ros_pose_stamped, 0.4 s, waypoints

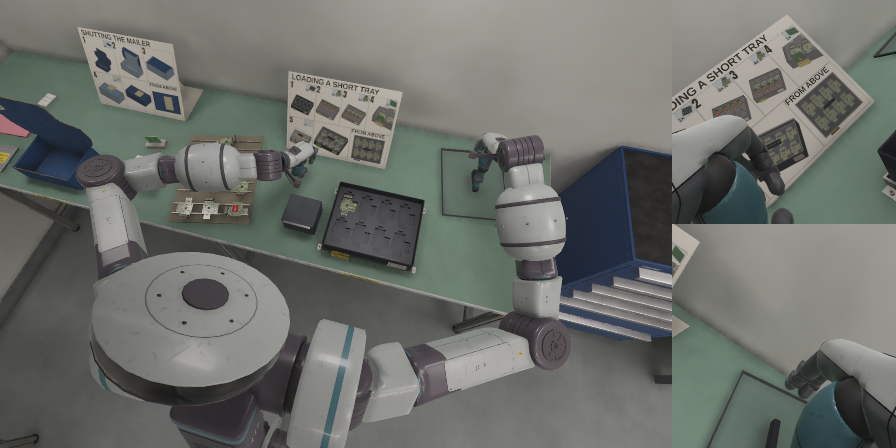R 787 -484 238, 0 0 -100, 100 0 0, 119, tips 21 -14 152, 30 130 154, 6 130 155. L 735 85 103, 20 -4 -98, -94 29 -20, 7, tips 24 -39 133, 26 -77 135, 9 -54 93. Base. Camera 103 -201 1112, 39 11 -91, 25 -97 -1
right_pose: {position: {x: 0.7874, y: -0.4836, z: 0.2377}, orientation: {x: -0.707, y: -0.707, z: -0.001, w: 0.000}}
right_gripper: {position: 0.1190}
right_thumb: {thumb_x: 0.0213, thumb_y: -0.0136, thumb_z: 0.1519}
right_index: {index_x: 0.0299, index_y: 0.1296, index_z: 0.1536}
right_middle: {middle_x: 0.0058, middle_y: 0.1303, middle_z: 0.1545}
left_pose: {position: {x: 0.7347, y: 0.0849, z: 0.1027}, orientation: {x: -0.591, y: 0.800, z: -0.077, w: 0.067}}
left_gripper: {position: 0.0065}
left_thumb: {thumb_x: 0.0239, thumb_y: -0.0388, thumb_z: 0.1330}
left_index: {index_x: 0.0263, index_y: -0.0773, index_z: 0.1354}
left_middle: {middle_x: 0.0088, middle_y: -0.0541, middle_z: 0.0929}
base: {forward: 0.0000, left: 0.0000, turn_left: 0.000}

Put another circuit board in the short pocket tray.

right_pose: {position: {x: 0.7875, y: -0.4837, z: 0.2378}, orientation: {x: -0.707, y: -0.707, z: 0.000, w: 0.000}}
right_thumb: {thumb_x: 0.0212, thumb_y: -0.0135, thumb_z: 0.1519}
right_middle: {middle_x: 0.0057, middle_y: 0.1302, middle_z: 0.1545}
left_pose: {position: {x: 0.7793, y: 0.2323, z: 0.1014}, orientation: {x: -0.482, y: 0.875, z: -0.038, w: 0.043}}
left_gripper: {position: 0.0069}
left_index: {index_x: 0.0263, index_y: -0.0778, index_z: 0.1359}
left_middle: {middle_x: 0.0088, middle_y: -0.0542, middle_z: 0.0924}
